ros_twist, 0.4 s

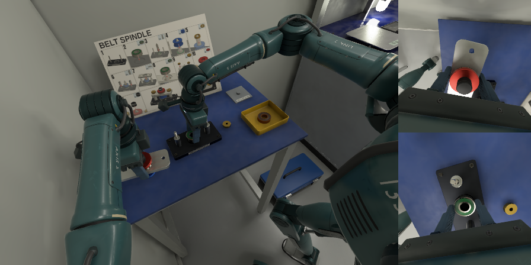R 538 -69 43, 9 12 -99, 81 -58 0, 46. L 564 124 114, 0 -1 -100, 72 -69 1, 58. Base. Camera 259 245 545, 40 -50 -77, -85 -51 -11

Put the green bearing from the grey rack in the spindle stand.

right_twist: {linear: {x: 0.004, y: 0.002, z: -0.015}, angular: {x: 0.00, y: 0.00, z: 0.00}}
right_gripper: {position: 0.036}
left_twist: {linear: {x: 0.000, y: 0.000, z: 0.000}, angular: {x: 0.00, y: 0.00, z: 0.00}}
left_gripper: {position: 0.048}
cmd_vel: {linear: {x: 0.000, y: 0.000}, angular: {z: 0.000}}
